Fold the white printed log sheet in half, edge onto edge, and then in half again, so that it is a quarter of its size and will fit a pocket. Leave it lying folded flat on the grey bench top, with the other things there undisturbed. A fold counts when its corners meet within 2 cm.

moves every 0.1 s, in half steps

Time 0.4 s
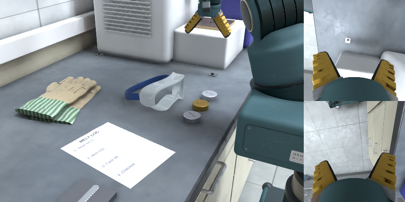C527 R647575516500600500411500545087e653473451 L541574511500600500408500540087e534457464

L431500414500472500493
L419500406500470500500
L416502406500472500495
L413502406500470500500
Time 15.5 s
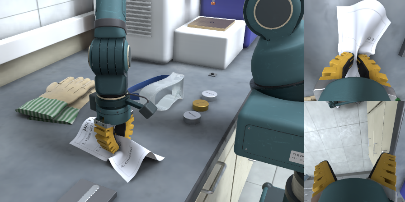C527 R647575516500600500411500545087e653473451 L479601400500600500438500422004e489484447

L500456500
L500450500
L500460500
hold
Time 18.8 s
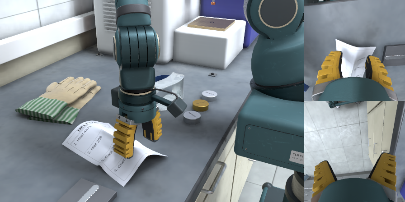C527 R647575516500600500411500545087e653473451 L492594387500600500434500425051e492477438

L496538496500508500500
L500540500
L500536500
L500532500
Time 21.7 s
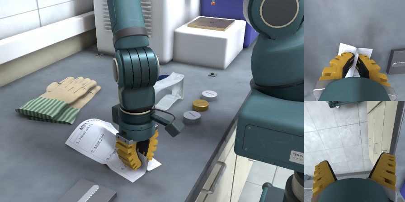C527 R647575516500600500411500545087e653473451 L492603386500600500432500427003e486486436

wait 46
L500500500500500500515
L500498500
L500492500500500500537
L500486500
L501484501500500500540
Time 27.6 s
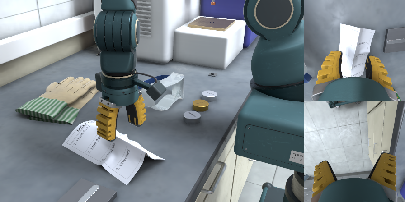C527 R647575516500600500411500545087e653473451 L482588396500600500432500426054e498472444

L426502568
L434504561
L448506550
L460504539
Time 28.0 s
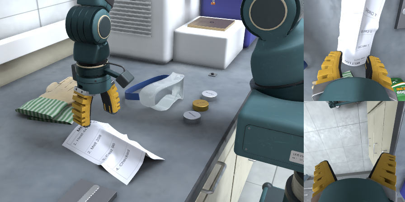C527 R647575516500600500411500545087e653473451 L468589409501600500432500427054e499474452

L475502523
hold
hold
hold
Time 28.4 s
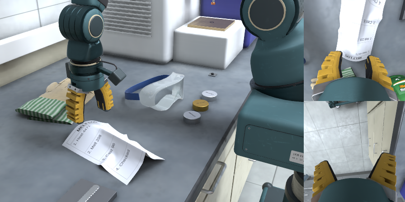C527 R647575516500600500411500545087e653473451 L465589412500600500432500426054e499475453

L501512499500502500491
L503526500500504500500
L503542500
L501552499499502501500
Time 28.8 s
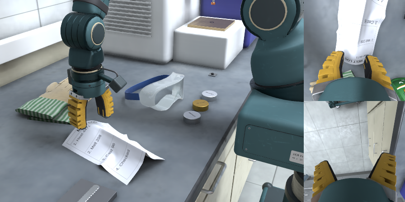C527 R647575516500600500411500545087e653473451 L465595412500600500431501428046e495479453

L500550500
L500540500500500500500
L500530500
L500526500
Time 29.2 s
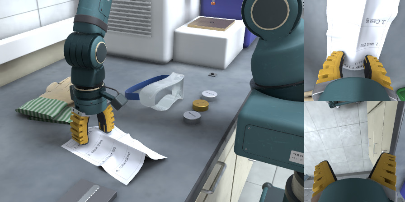C527 R647575516500600500411500545087e653473451 L465604412500600500431500428046e490485453

L500514500
L500508500
L500508500500500500490
L500508500500500500490
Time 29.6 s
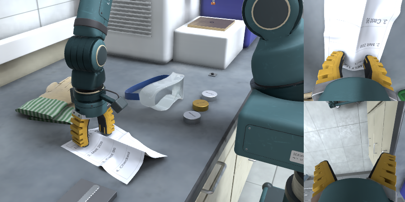C527 R647575516500600500411500545087e653473451 L465605412500600500431500428046e490486452

L500508500500500500490
hold
hold
hold
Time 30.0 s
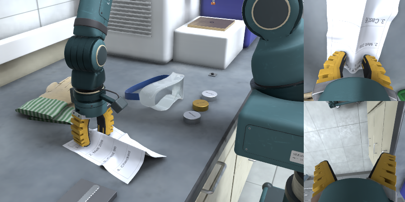C527 R647575516500600500411500545087e653473451 L465605411500600500431500428039e490486452

L500508500500500500490
L500506500500500500490
L500504503500500500493
L500498503
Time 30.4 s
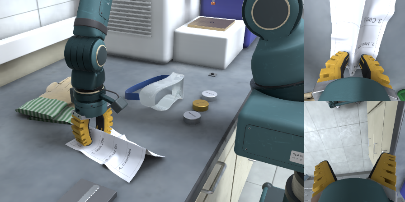C527 R647575516500600500411500545087e653473451 L465605411500600500431500428027e490486452

L500494500500500500490
L500490500
L500488500500500500494
L500488500
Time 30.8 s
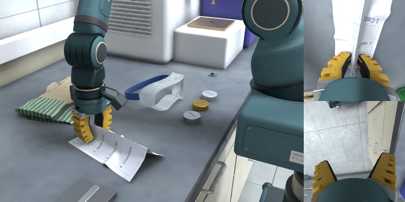C527 R647575516500600500411500545087e653473451 L465603412500600500431500428015e491484452

L500490500500500500492
L500492500500500500492
L500494500
hold
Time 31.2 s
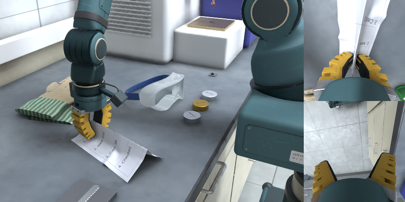C527 R647575516500600500411500545087e653473451 L465601411500600500431500428006e492483452

hold
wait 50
L500498500500500500511
L500496500
L500492500500500500533
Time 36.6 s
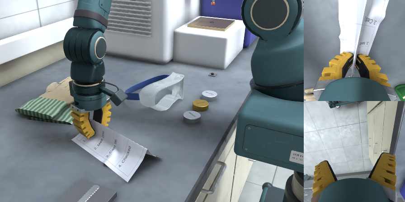C527 R647575516500600500411500545087e653473451 L465600412500600500431500428012e492483452

L500488500
L500482500500500500529
L500474500
L501466499
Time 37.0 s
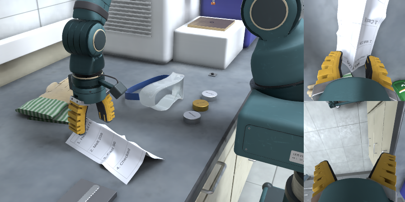C527 R647575516500600500411500545087e653473451 L465596412500600500431500428053e494480453

L507460493
L516458485
L536470465e517476486
L553484449
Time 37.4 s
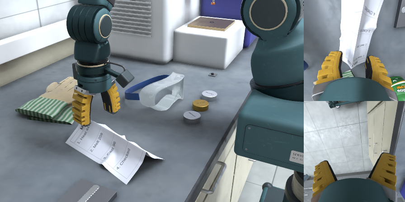C527 R647575516500600500411500545087e653473451 L471588406500600500431500428053e499473451

L553494449
L543498459
L525502477
hold
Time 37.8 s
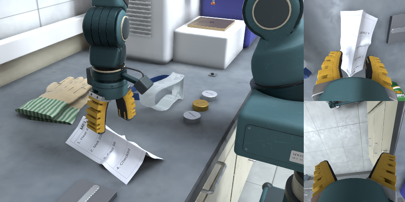C527 R647575516500600500411500545087e653473451 L478588399499600500431500428053e499472446

hold
hold
L501522501499502499490
L500546503500504500485
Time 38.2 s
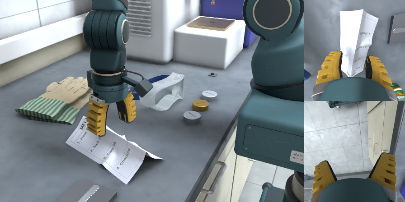C527 R647575516500600500411500545087e653473451 L478591399500600500430500429053e498473446

L499552501
L500542500500502500480
L501536499
L500530500
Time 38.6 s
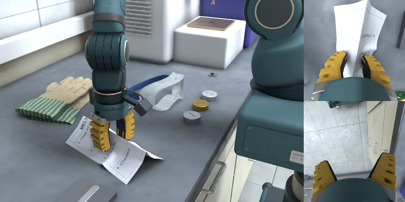C527 R647575516500600500411500545087e653473451 L478600399500600500429500430035e491481445

L500518500
hold
hold
L499498501500500500489
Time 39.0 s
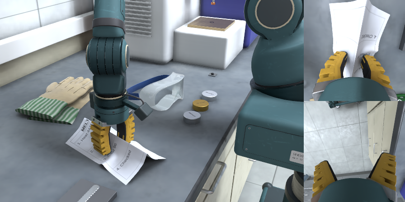C527 R647575516500600500411500545087e653473451 L478602399500600500429500430035e490483445

L499500501
hold
hold
L500500500500500500490
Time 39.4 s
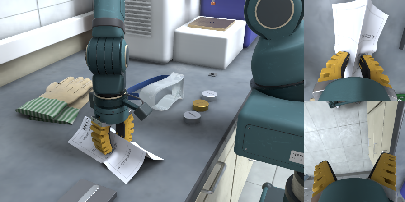C527 R647575516500600500411500545087e653473451 L478602399500600500429500430021e490483445

L500498500500500500490
L500496500500500500491
L500494500
L500492500
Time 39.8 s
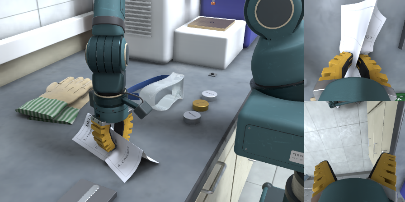C527 R647575516500600500411500545087e653473451 L478601399500600500429500430009e490482445

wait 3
L500500500500500500495
L500500500500500500495
L500500500500500500495
hold
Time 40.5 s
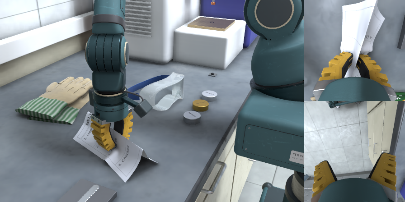C527 R647575516500600500411500545087e653473451 L478600399500600500429500430009e491481445

hold
hold
hold
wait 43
L500486500
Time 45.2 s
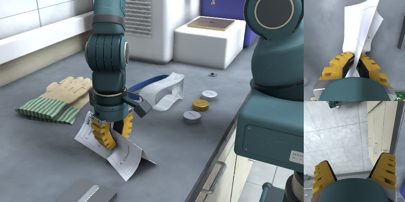C527 R647575516500600500411500545087e653473451 L478600399500600500429500430002e491481445

L500464500
L500450500
L501450499
L501464499
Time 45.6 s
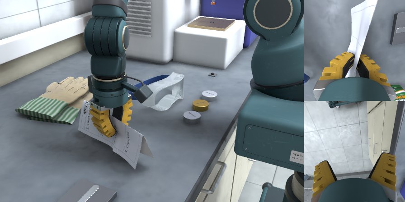C527 R647575516500600500411500545087e653473451 L478591399500600500429500429001e497474445

L500482500
hold
hold
L504498507516500485500
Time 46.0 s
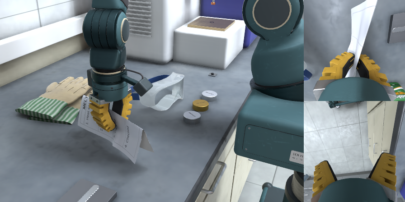C527 R647575516500600500411500545087e653473451 L478589399500600500429500430001e499472446

L511496514532500470500
L518496516541500458500
L521498519546500453500
L521502519549500450500
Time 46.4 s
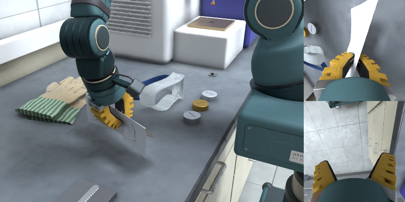C527 R647575516500600500411500545087e653473451 L482588403527593527434538435001e490481443

L519508517549500450500
L512516513545500454500
L507524507540498461500
L500532500529498472500
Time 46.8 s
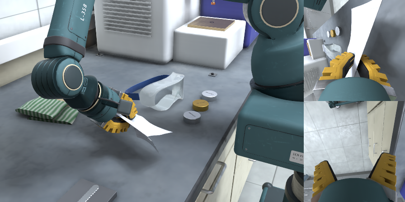C527 R647575516500600500411500545087e653473451 L485591406554565553454576454001e479498435

L492536491516500485500
L485532484507500493500
L481528480e486540486
L477524475
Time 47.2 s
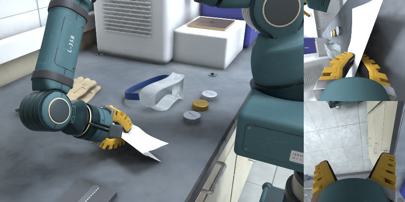C527 R647575516500600500411500545087e653473451 L482598403558557558460582460001e474510430

L475522474
L475520474
L478514480497500503516
L481504483486500514500
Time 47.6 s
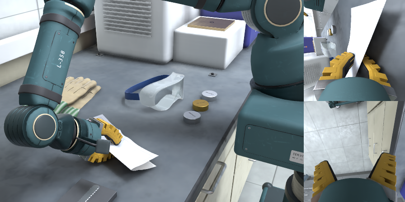C527 R647575516500600500411500545087e653473451 L476602398558558558459582459002e473516426

L486496486474500528526
L489494488467500535500
L489496488464500535533
L489500488462500536500
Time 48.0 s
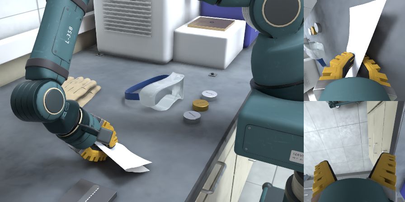C527 R647575516500600500411500545087e653472451 L474601395542580542443560443002e476505432

L489504491462500539537
L492508491462500539500e526454544
L490510493460500539500
L494508497461502537500
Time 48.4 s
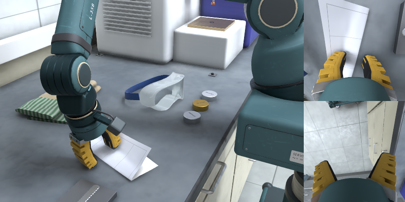C527 R647575516500600500411500545087e653473451 L472603393517597517432524431040e481495440

L499502499464502535500
L501500499477500522500
hold
hold
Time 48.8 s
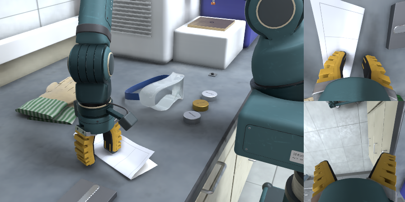C527 R647575516500600500411500545087e653473451 L471603393500600500429500429040e485488443

hold
L503496503500502500479
L506494506500502500468
L511494509500502500500
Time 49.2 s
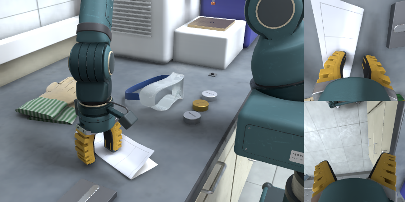C527 R647575516500600500411500545087e653473451 L472602393500600500429500430040e486487444

L513494510500504500500
L510498510
L508506509
L506524506
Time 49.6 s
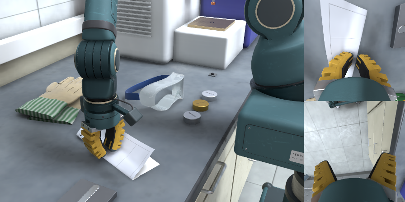C527 R647575516500600500411500545087e653473451 L474602395500600500427500431008e487486444

L503538503
L501528501
L501514501
L497490497
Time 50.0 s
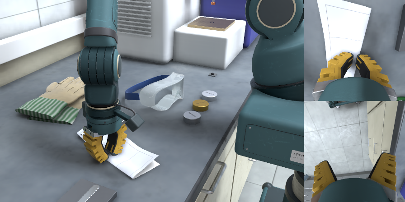C527 R647575516500600500411500545087e653473451 L475605395500600500427500431008e486488444

L492462494500500500495
L479450481
L477454467500500500492
L496480443
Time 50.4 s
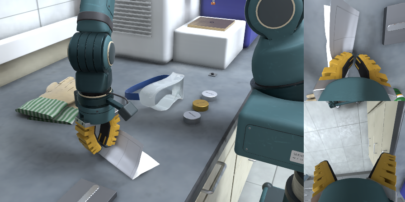C527 R647575516500600500411500545087e653473451 L471597392500600500427500431000e489484443

L520498428
L538508461
L537506498
L521504510
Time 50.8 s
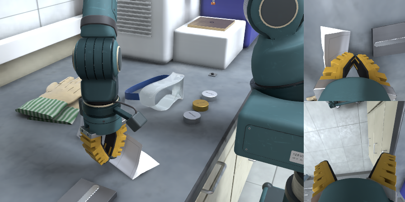C527 R647575516500600500411500545087e653473451 L477597383500600500427500431000e487485438

hold
hold
hold
L501500501
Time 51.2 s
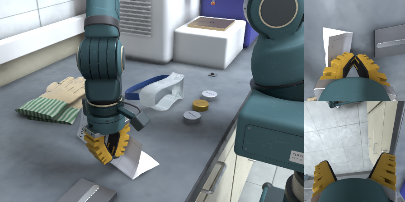C527 R647575516500600500411500545087e653473451 L478597384500600500427500431000e487484438

R500500500 L507502507500502500500
L515504516
L521514522
L522528520
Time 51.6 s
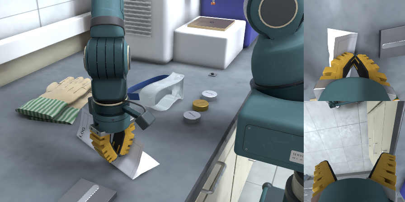C527 R647575516500600500411500545087e653473451 L481599387500600500427500432000e488484438

L515544513
L511550509
L507534504
L503514503
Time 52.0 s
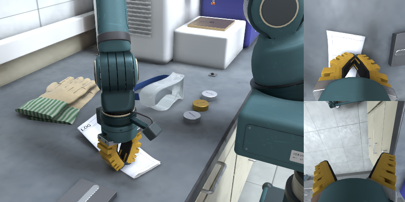C527 R647575516500600500411500545087e653472451 L483605388499600500427499432000e485488438

L497490500
L492464494
L481454480
L471462470
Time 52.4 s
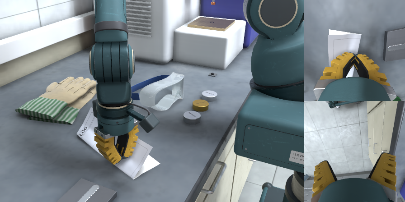C527 R647575516500600500411500545087e653473451 L481599387500600500427500432000e487484438

L470478465
L481490466
L511496462
L539500460
